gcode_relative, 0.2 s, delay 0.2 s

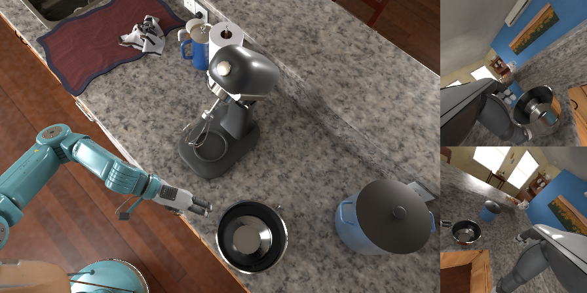R 406 51 1566, 0 0 -100, 100 0 0, 96, tips 15 -12 123, 21 106 124, 4 106 125. L 497 331 1188, 40 -15 -91, -90 13 -41, 68, tips 15 -6 125, 21 -88 125, 4 -89 125. Camera 547 175 2040, 2 39 -92, 100 2 4

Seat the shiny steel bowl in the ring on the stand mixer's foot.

T2 G91 G1 X26.5 Y-10.4 Z-20.1 A0.0 B0.0 C0.0 S42.2
T2 M100 (thumb) 0.1 -5.5 0.0
T2 M100 (index) 0.0 6.7 0.0
T2 M100 (middle) 0.0 6.7 0.0
